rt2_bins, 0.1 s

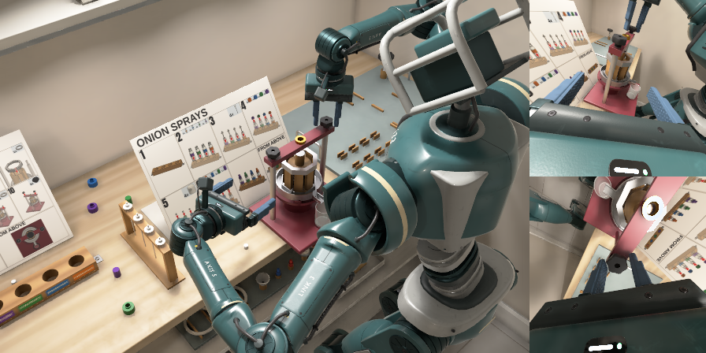R 368 3 247, 3 0 -100, 71 70 2, 39. L 327 282 203, 25 -95 -21, -97 -25 0, 109. Base. Camera -398 806 1057, 58 -46 -67, -64 -77 -3

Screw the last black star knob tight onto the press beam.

0 128 128 128 128 128 127 176 128 128 128 128 128 128 3 128 128 128
